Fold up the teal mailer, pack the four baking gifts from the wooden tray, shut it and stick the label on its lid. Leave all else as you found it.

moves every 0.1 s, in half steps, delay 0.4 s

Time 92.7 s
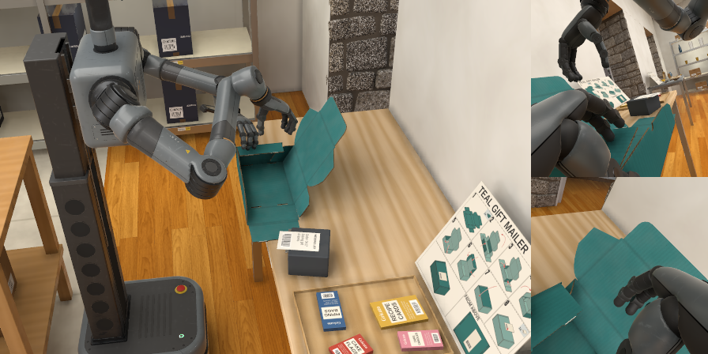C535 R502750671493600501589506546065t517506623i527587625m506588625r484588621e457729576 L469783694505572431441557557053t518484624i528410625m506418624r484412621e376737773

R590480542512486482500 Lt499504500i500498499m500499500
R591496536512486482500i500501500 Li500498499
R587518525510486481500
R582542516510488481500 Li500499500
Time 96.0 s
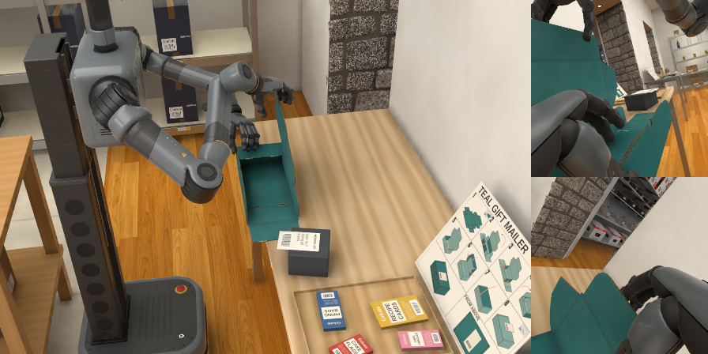C535 R500736679519597518570474566066t517505623i527588625m506588625r484588621e454731573 L470784694498574433438551559051t517482623i527411625m506419624r484412621e380735775

R516500503 L496506511509522494500t499507500i500505500m500497500r500504500
R512500502 L496506509512524488500t499507500i500505499m500497500r500505500
L497506506515524485500t499504500i500505499m500499500r501508500
L500506502518526483500t500501500r501508500
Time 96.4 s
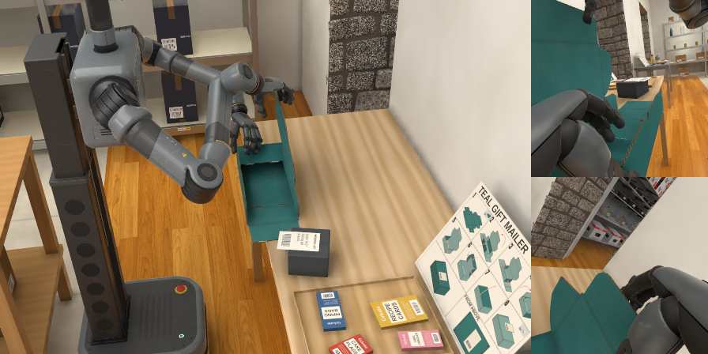C535 R501736679519597518570474566066t517505623i527588625m506588625r484588621e454731573 L470786694483578439436538566053t518483624i528410625m506419624r484411621e388732777

L504506501518526479500t500499500i500501500r500501500
L506508501517524477500t500495500i500502500m500501500r500501500e522492502
L508510500515520474500t500492500i500503500m500502500r500501500
L513510498515518472500i500504500m500502500r500502501
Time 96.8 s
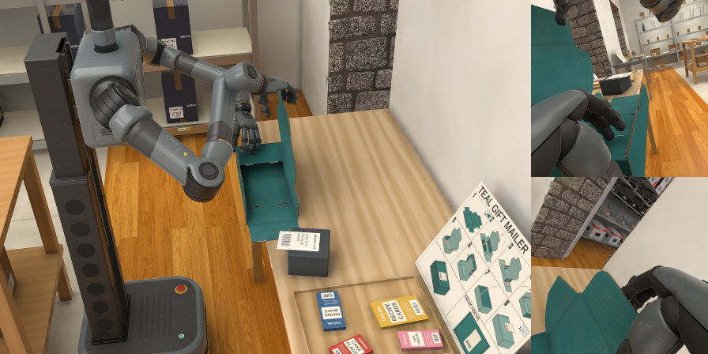C535 R503737680519597518570474566066t517505623i527588625m506588625r484588621e455731573 L469787696481584449451537579058t517490624i527416624m506416624r484412621e391731776

R500500500 L515512499515516472500m500503500
L515514499515512476500t500503500i500500501r500504500
L511512498512508482500m500504500
L504510499510504492500
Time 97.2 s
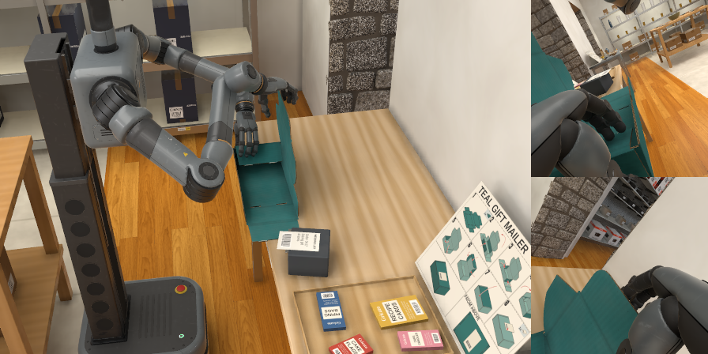C535 R503737680519597518570474566066t517505623i527588625m506588625r484588621e455731573 L471789697489592463472533590052t517486624i527418624m506417624r484415620e396730777

Li500501500m500503500
hold
hold
L502506502506498501500t500499500m500501500r500501500
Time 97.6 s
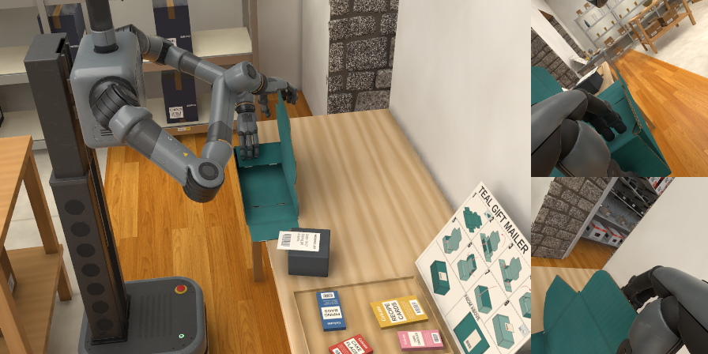C535 R503737680519597518570474566066t517505623i527588625m506588625r484588621e455731573 L474791697503596473486528595050t517485624i527419625m506419624r484419621e397730776

L501508504514498503500t500496500i500503500r501506500
L500512502520498504500t500493500i500504500m500502500
L500514502522498502500r500505500
L500514502522500502500t500495499i500504499m500503500r500501500
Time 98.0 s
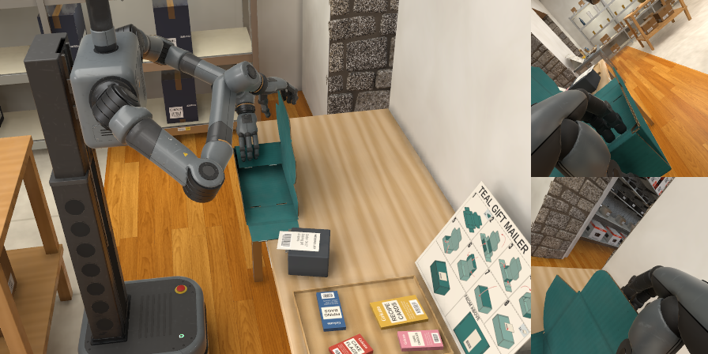C535 R503737680519597518570474566066t517505623i527588625m506588625r484588621e455731573 L474792697503597475487525596050t517486624i527420625m506420624r484419621e398730776

L499512504520500504500t500495499i500505499m500504500r500501500
L499510504516500503500
L499508504512500502500t500497500i500504500m500503500
L499506504508500502500t500498500m500503500
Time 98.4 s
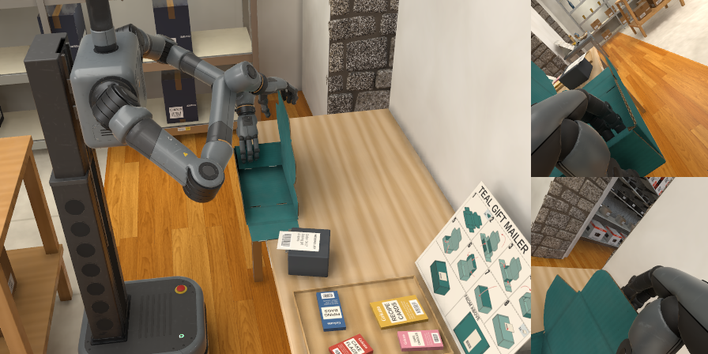C535 R503737680519597518570474566066t517505623i527588625m506588625r484588621e455731573 L474794697502599487486513598042t517481624i526422625m506422624r485425621e400729776

L499504506506500501500t500497500i500503500m500503500
L499504506t500496500i500504500m500503500
L499504506t500495500i500504500m500503500r500501500
L498502508t501495499i500505499m500504499
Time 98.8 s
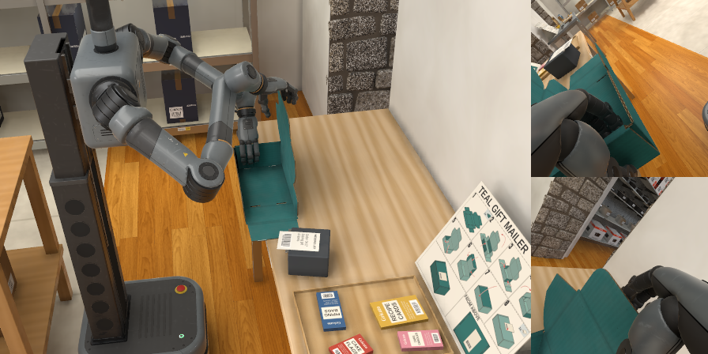C535 R503737680519597518570474566066t517505623i527588625m506588625r484588621e455731573 L474796699500600499486501599034t517476623i526427624m506425624r485426621e403729775

L498502508498500500500t501494499i500506499m500505499
Lt501493498i500506499m500505499r500501500
L500498502t501492498i500506499
Lt501492498i500506499m500503499r500501500
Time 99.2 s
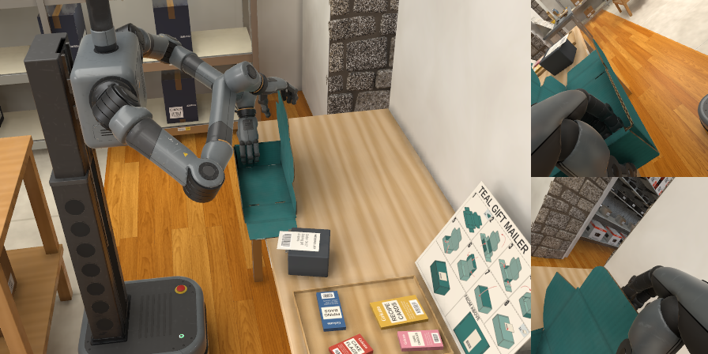C535 R503737680519597518570474566066t517505623i527588625m506588625r484588621e455731573 L474797700499600502486498599028t517473623i526429624m506428625r485426621e403729775

Lt501491498m500504499r500502500
R500500500 Lt501490498i500507499
L500498500t501489497m500504499r500502500
L500496500t501487497i499509498m500505499r500502500
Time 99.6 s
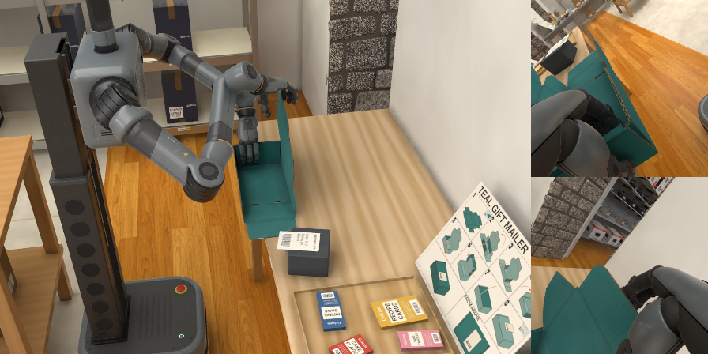C535 R503737680519597518570474566066t517505623i527588625m506588625r484588621e455731573 L473797701499600501486499599022t517470622i525433624m506431624r485427621e403728776

L500494500t501486496m500506499r500502500
L500490500t501485495i499510497r500502500
L500488500t501484495i499511497m500507498r500502500
L500490498t502483495i499512497r500502500
Lt502482494m500508497r500502500
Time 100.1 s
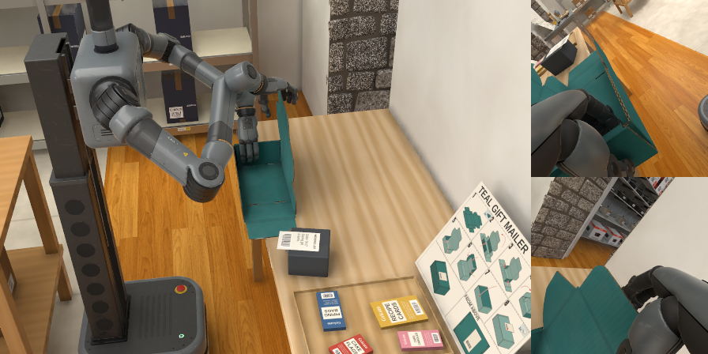C535 R503737680519597518570474566066t517505623i527588625m506588625r484588621e455731573 L473797701499600501486499599020t517469623i525433624m506432624r485430621e403728776

L500498500t502481493i499513496r500503499
hold
L500502500t502480493i499513496m500508498r500503500
L498506500
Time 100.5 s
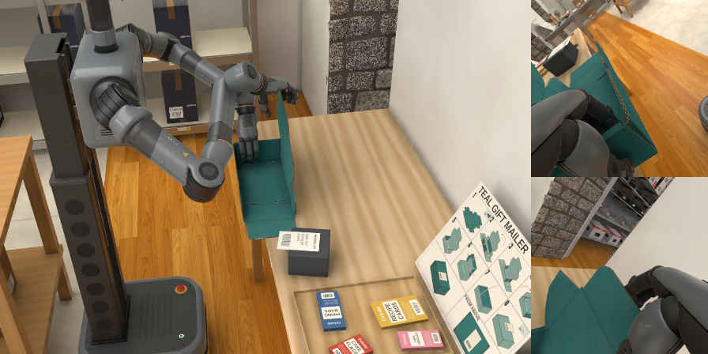C535 R503737680519597518570474566066t517505623i527588625m506588625r484588621e455731573 L473795701500600501486499599018t517468622i525434624m506433625r486432621e403727776

L498510500t503480493i499513496m500508498r500502500
L500510500t503479492i499514495m500508497r500503499
L500506500t503479491i499515495m500508497r500503499
Lt503482492i499514495m500507497
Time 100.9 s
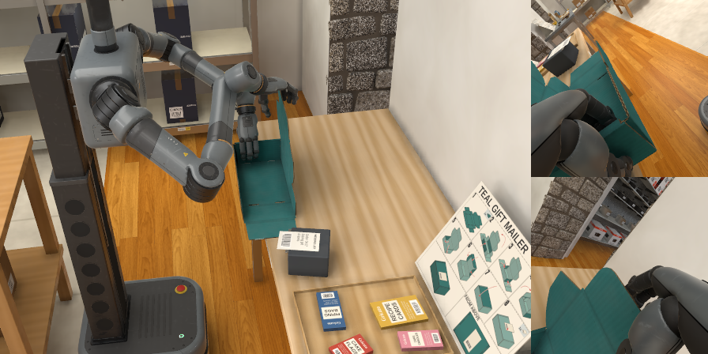C535 R503737680519597518570474566066t517505623i527588625m506588625r484588621e455731573 L474795701500600501486499599013t517465622i525437624m506435624r486435620e403727776

Lt503481492r500502500
L500500500i499515495m500508498
Lt503480491m500508497
hold
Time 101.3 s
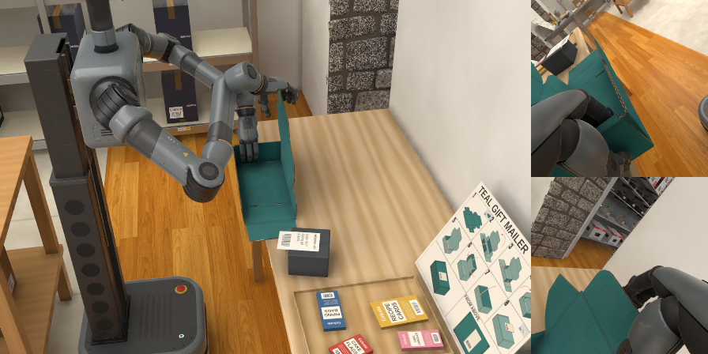C535 R503737680519597518570474566066t517505623i527588625m506588625r484588621e455731573 L473797701499600501486499599004t517460621i525440623m506439623r486437620e403728776

Lt503479491i499516494m500509497r500502499
hold
L496498499
hold
L498498500
hold
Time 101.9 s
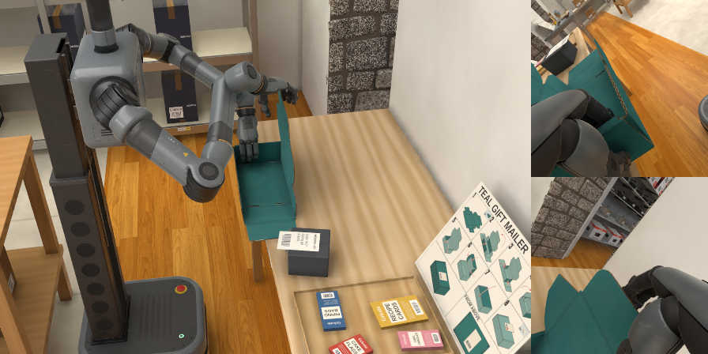C535 R503737680519597518570474566066t517505623i527588625m506588625r484588621e455731573 L473797701499600501486499599004t517461621i525441624m506440624r486438620e403728776

hold
R512500492 L500502500
R524500480 L500506500t503483493i499512495m500507496r500501500
R531502455500496500500 L498512500t502486495i499510496m500506497r500500501
R531504433500494500500 L498514500t502489496i500508497
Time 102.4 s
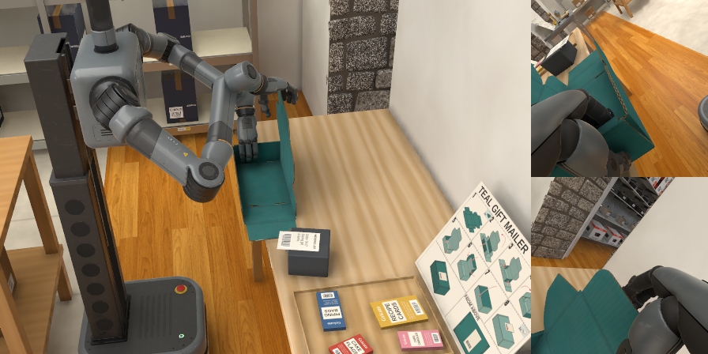C535 R503737680519597518570474566066t517505623i527588625m506588625r484588621e455731573 L473796701500600501486499599004t517461621i525441624m506440624r486438620e402728776

R524504409502490498500 L498518500t501490497m500505498
R516504395502488498500 L500522500t501491498i500507498m500504499r500501500
R515508391502486500500 L502522502t501492498i500506498m500503499
R516508393502486500500 L502520502t501493498i500503499m500502499
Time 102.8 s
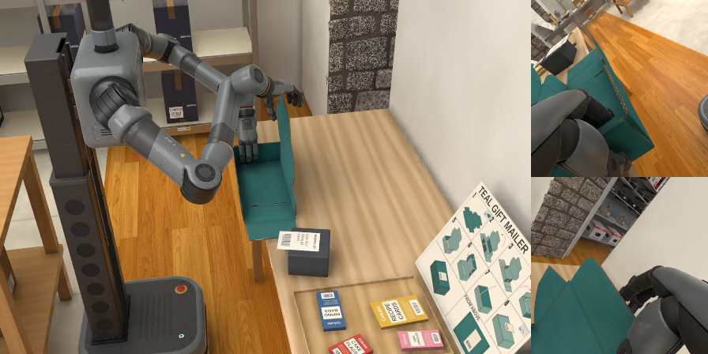C535 R508737673519597518569474568066t517505623i527588625m506588625r484588621e453730570 L473798701500600501486499599004t517461622i525441624m506440624r486438620e402728776

R519508392500486500500 L503518505t500497499i500501500m500501500
R517508391500486500500 L504516503t500500499i500499500m500499500r500499500
R516510393502488498500 L502512502t499501500r500498500
R514514395502488498500 L500506502498500500500t500499500r500499500
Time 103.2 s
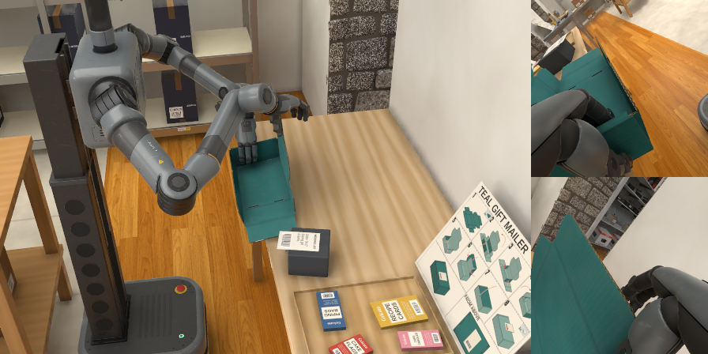C535 R511738651518596522562472573066t517505623i527588625m506588625r484588621e442725553 L472799700500600501486499599005t517463623i525442624m506441623r486439621e402729775

R513532403500486500500 L499482504496500499500t500499500r500499500
R511552412500486500500 L503456507490500498500t500502500i500497500m500497500r500497500
R510570429498484502500 L509430508484502499500t500509500i501491500m500491500r499493500
R509582443495482503500 L513416509478504498500t500506500i501495501m500495501r500498500
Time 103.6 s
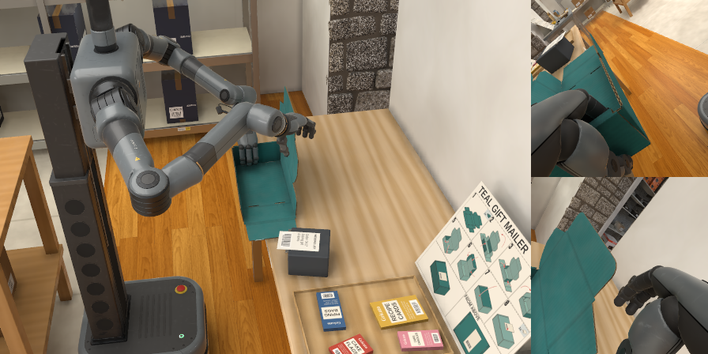C535 R515740627517595525554470579066t517505623i527588625m506588625r484588621e428715540 L473801701500600501486499599008t517465622i525441624m506440623r486438621e402730775

R509594465489476504500 L520428512472502497500t500508501i501493501m500494501r500496500
R509598485485474505500 L525452519468500496500i500497501r500497500
R507588495485476505500e537524528 L527480530466500498500
R504572499487480504500 L524502533468500498500t500502500i500499500
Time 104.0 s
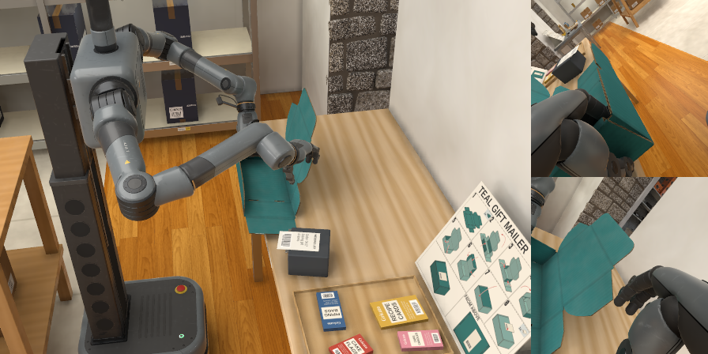C535 R517752609514595526544470585066t517505623i527588625m506588625r484588621e421716537 L474790702501600492487508599019t517469623i525435624m506434623r486433621e401727777

R502542498491488502500 L514518523480500498500
R500516498496494501500 L504528511492500498500
R498502498 L500530502e503510494
L500532502m500500501
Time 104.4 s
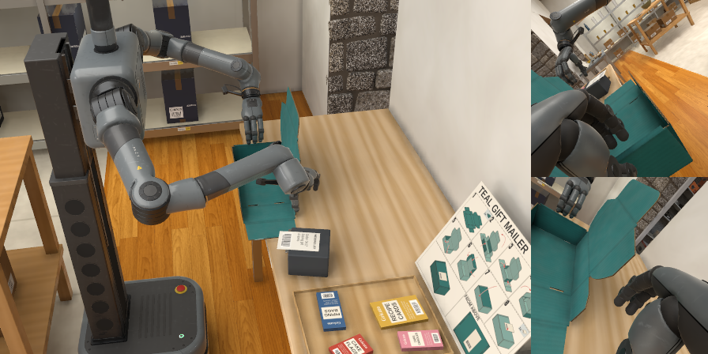C535 R518771606506598519529480594066t517505623i527588625m506588625r484588621e427723543 L479782706504595469488531594028t517475624i526431625m506430624r485430621e398725779

L499532504502500502500m500501502
L499524504
L500506502m500502503
L500490502m500502503
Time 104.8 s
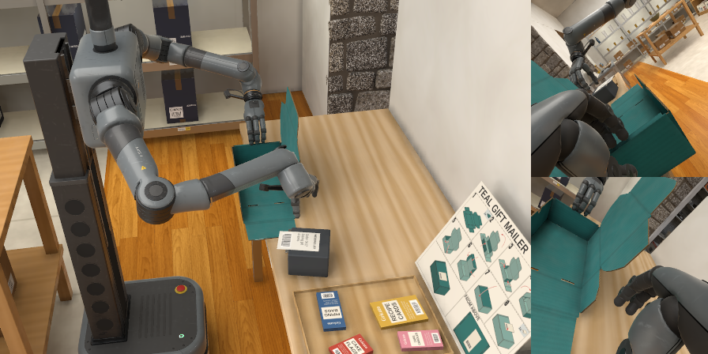C535 R518775605504598517525483595066t517505623i527588625m506588625r484588621e430725545 L481785708506592462489539592030t516476623i526430625m506429623r485430621e397729777

L500486500m500502502
L500488498
Lm500500499
R500500500
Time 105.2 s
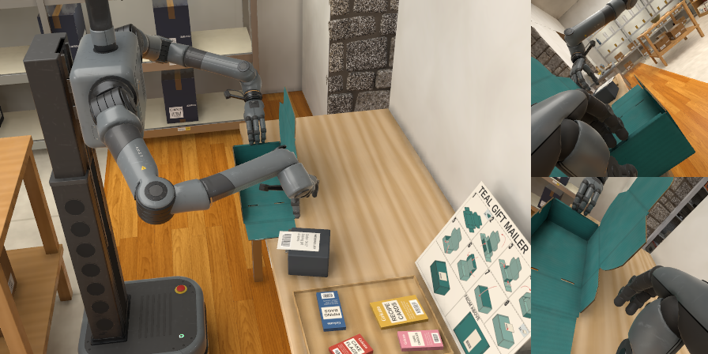C535 R518775605504599517525483595066t517505623i527588625m506588625r484588621e430725545 L481784708505592461489539591030t516476623i526430625m506429625r485430621e397729777

hold
hold
Ri500501500 L500498500
Rt516509502i501510499m500504501
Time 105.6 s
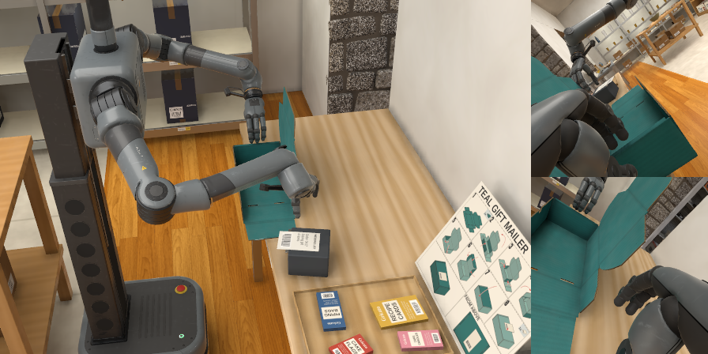C535 R518775605504599517525483595066t517505623i527588625m506588625r484588621e430725545 L481783708505593462488538592029t516476623i526430625m506431625r485430621e397728777

Rt542530495i503525493m500518501r499510499
Rt554554479i504539484m500538496r497527496
Rt537570461i504540477m500553481r496545483
Rt497570456i503528480m500543477r496538482
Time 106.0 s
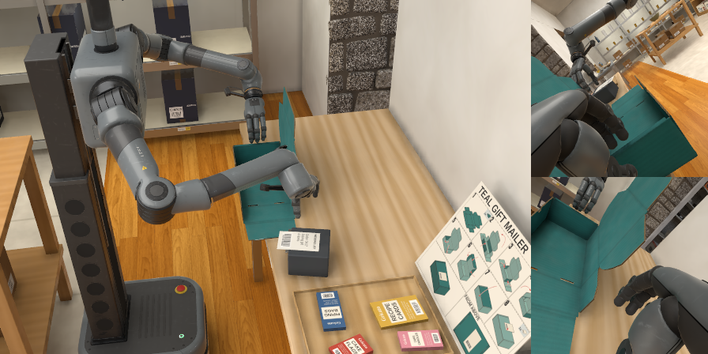C535 R518775605504599517525483595066t518506624i527589625m506588625r484588621e430725545 L481782708505593462488538592029t516476623i526430625m506430625r485430621e397728777

Rt482545470
Rt489516490m500504496r499507494
Rt495501502i500497503m500492507r500502498
Rt495492510i499488511m500448522r503475515
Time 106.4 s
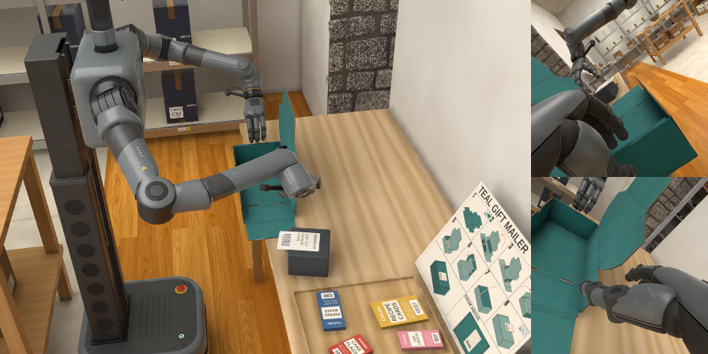C535 R518775605504599517525483595049t579570595i532634605m506638615r480626612e430725545 L481782708505593463488538592029t516476623i526430625m506430625r485430621e397728777

Rt487487515i497476518m500404500r507423512
Rt479482514i497475517m500408457r508403473
Rt481486509i498483510m500447444r505433444
Rt486494501i499491505m500487464r501477448
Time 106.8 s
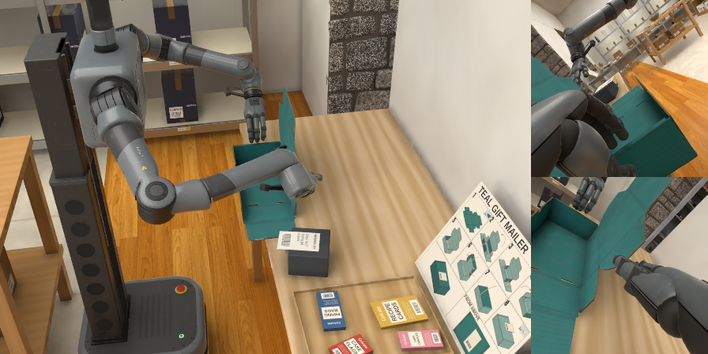C535 R518775605504599517525483595026t562599578i533639601m506643611r479638603e430725545 L481782708505593463488538592029t516476623i526430625m506430625r485430621e397728777

Rt495495502
Rt497497502m500500493
Rm500501495
Le493518493
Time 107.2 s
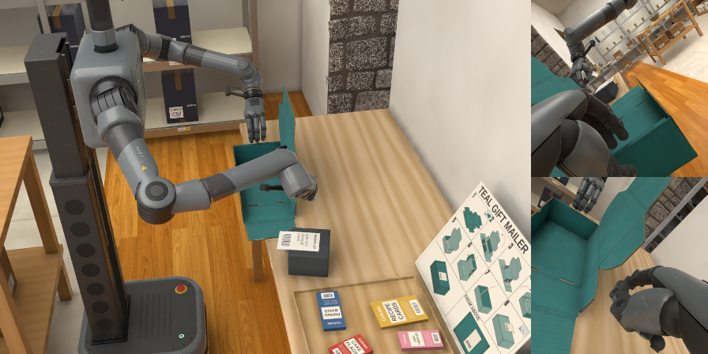C535 R518775605504599517525483595000t540581594i530613619m506540575r487537573e430725545 L481782708505593462488538592029t516476623i526430625m506430625r485430621e397728777

Rt499499499 Le487540481
L498502500e483550474
Le485548471
hold
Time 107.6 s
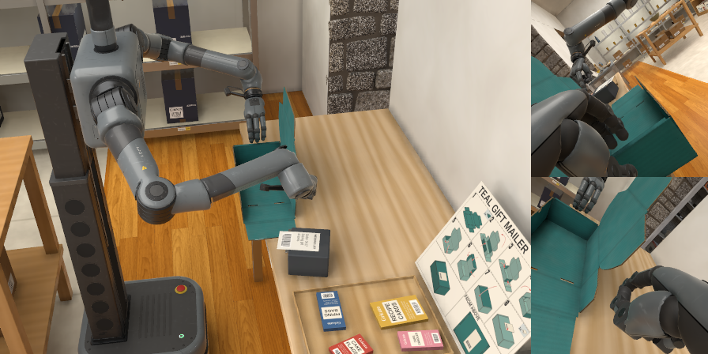C535 R518775605504599517525483595000t536578595i530610621m506540565r487537559e430725545 L481782708505593463488538592029t516476623i526430625m506430625r485430621e397728777

hold
hold
R502510500 L501486494504494503500
R502522500 L502472488509486504500
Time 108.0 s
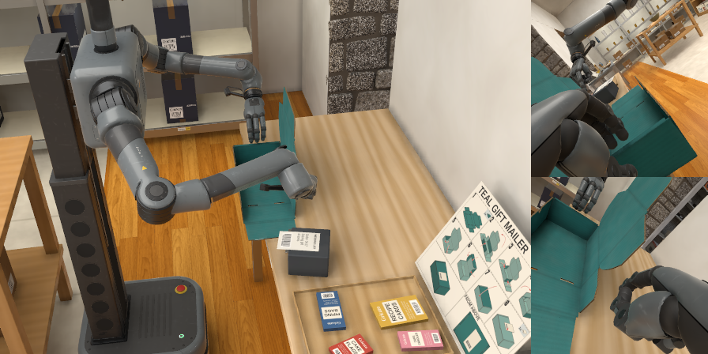C535 R518775605504599517525483595000t535577594i530610621m506541565r487537559e430725545 L481782708505592462488538592029t516476623i526430625m506430625r485430621e394737772

R504536499 L503472474515478505500
R506546499 L504478458517472507500
R508550500 L505488444519468508500
R508548502 L506498436519468508500e516508491
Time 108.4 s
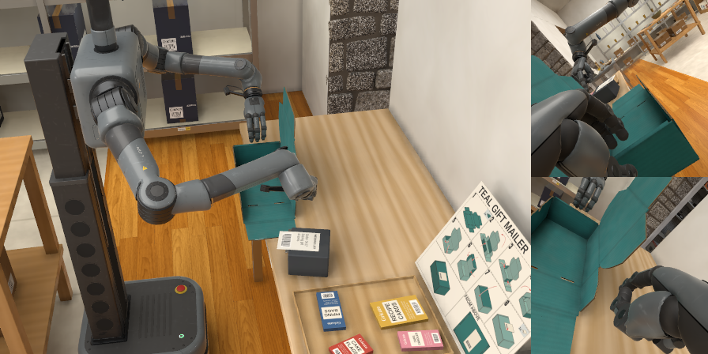C535 R519777605504599517525483595000t535577594i530610621m506541565r487537559e430725545 L481781707505593464485536592029t516476623i526430625m506430625r485430621e394737772

R505540505 L506504436519468508500e522524480
R502532511 L504512438519468508500
R496522522 L505526444519468508500
R495510527 L505540452517468505500
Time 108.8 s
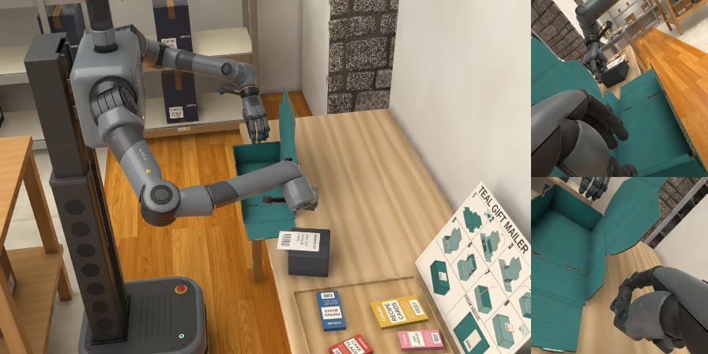C535 R520787605504599517525483595000t535577594i530610621m506541565r487537559e431729548 L482777698505598479464522591029t516476623i526430625m506430625r485430621e394734775

R492508531 L503556462515474505500
R492508531 L501572474511480504500
R492508529 L500582488
R491506527504500499500 L499584496502498500500
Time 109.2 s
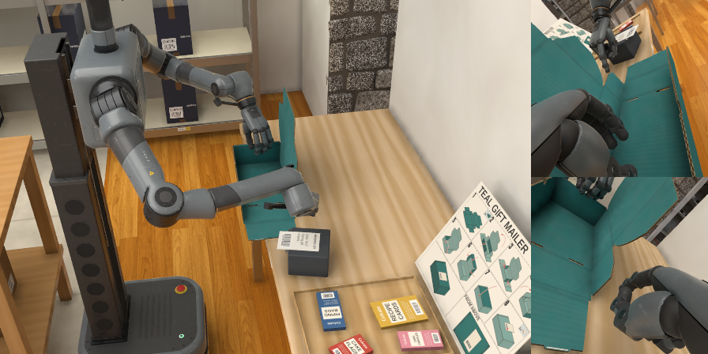C535 R520793609504599517525483595000t535577594i530610621m506541565r487537559e432733551 L483781686502600493442507581029t516476623i526430625m506430625r485430621e400740769

R488510518513500496500 L498566500502500500500
R484514507522500494500 L498544502
R476514497524500492500 L495530503
R468512496522500494500e460516488 L495532505
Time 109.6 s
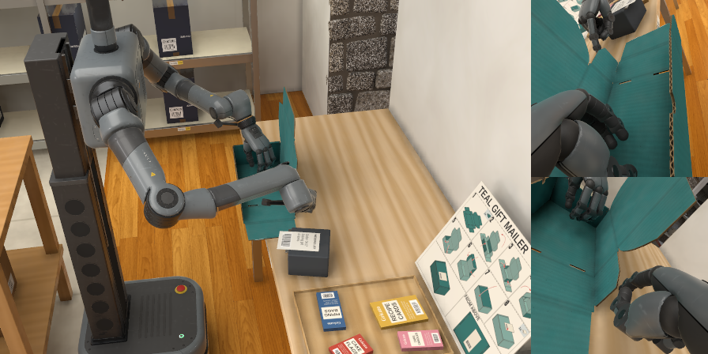C535 R519795615504598517525483595000t535577594i530610621m506541565r487537559e432734552 L484796681500600499433500574029t516476623i526430625m506430625r485430621e401749760

R458506504513500498500i500501499e457504480 Li500497501
R449502513e458494476 Lm500499500
R446498524498500502500i500500499 Lt501499501i500496502m500498501
R452498536493498503500 Li500495502
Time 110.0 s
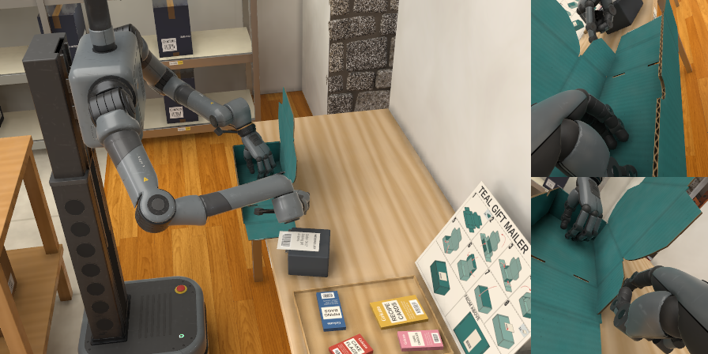C535 R514797617509595531524467592000t535577594i530610621m506541565r487537559e427739552 L484800681501600500432501574029t516477623i525432624m506431624r485430621e400751758

R462502548487498504500i500499500
R473506554480498506500i500499501 Li501494501
R489506559476500508500i500498501 Li501493501
R500506561476500508500i500500501 Lt502500500m500499500
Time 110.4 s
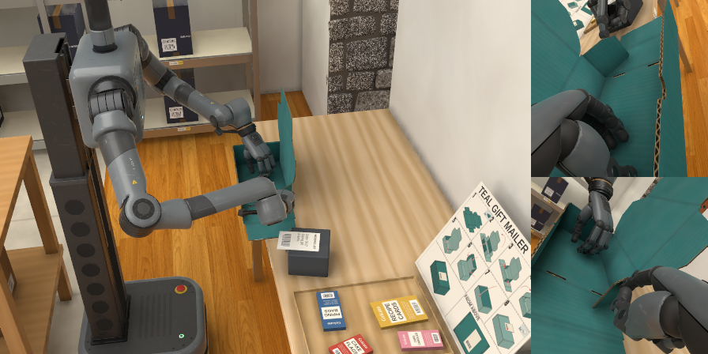C535 R503797620509594533524466591000t535577594i530610620m506541565r487537559e418738548 L484800681501600499433501574029t516477623i525433624m506430625r485430621e401751758

R513502558478500506500 Li501493501
R519498548481500504500i500503499 Li501492501
R516498532487500502500
R511500514496500501500i500503499
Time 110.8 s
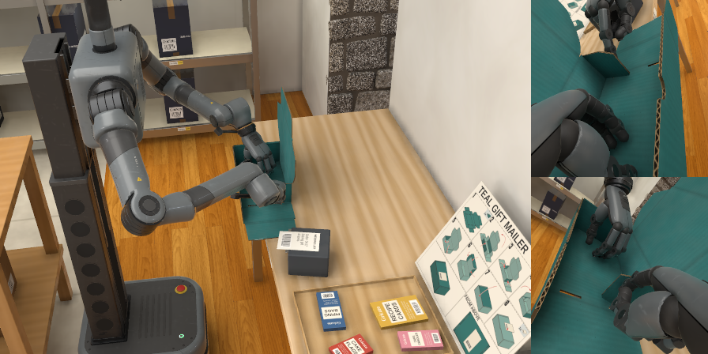C535 R497798631505598518525481595000t535577594i529607621m506541565r487537559e421736547 L484800681501600500433501574029t516476624i525432624m506430625r485430621e401751758

Ri500503499 Li501492501
Li501491502
hold
hold
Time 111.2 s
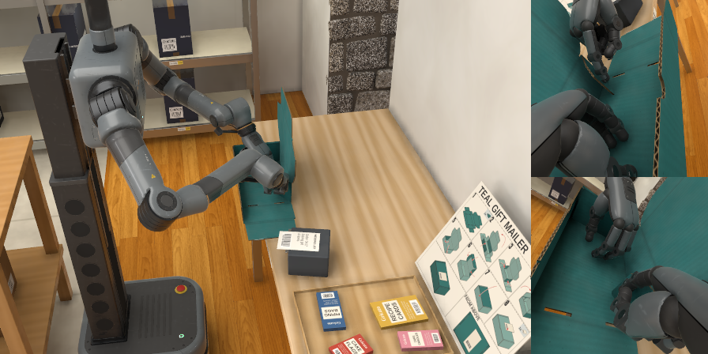C535 R499797640502600507525493597000t535577594i529609621m506541565r487537559e429738553 L484800681501600500433501574029t516476623i525432624m506429624r485430621e401751758

hold
Lt502501501i501490501m500501500
Ri500501499
hold
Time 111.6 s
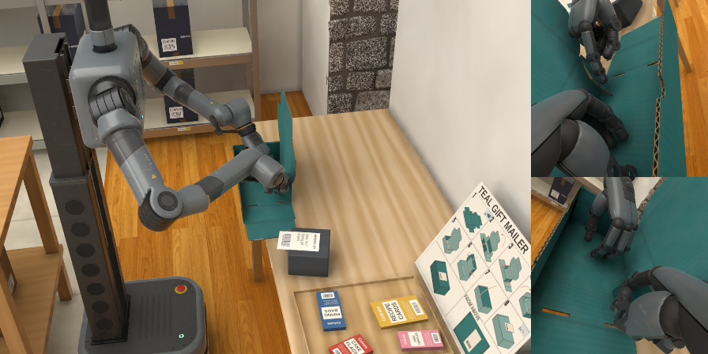C535 R500797640502600507525493597000t535577594i530610621m506541565r487537559e430738554 L484800681501600499433501574029t516476623i525432624m506429624r485430621e401751758

Li501491502
hold
hold
hold
R506504501i500500501 Lt503502501
R508504502
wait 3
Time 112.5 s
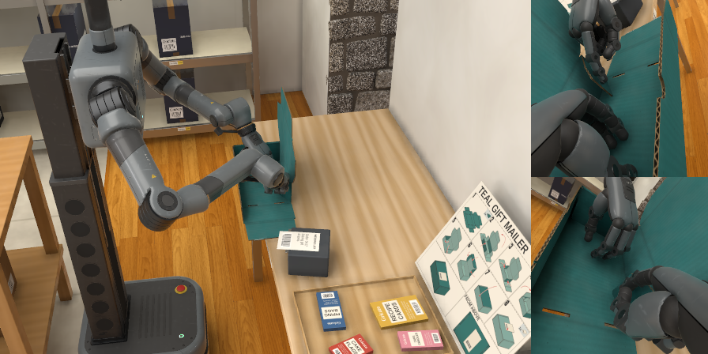C535 R500797640502600507525493597000t535577594i530611620m506541565r487537559e430738554 L484800681501600499433501574029t517476624i526430625m506430624r485430621e401750758

R498496487i500500499
R493488472
R495476454504500499500i500501499
R495468442511498498500
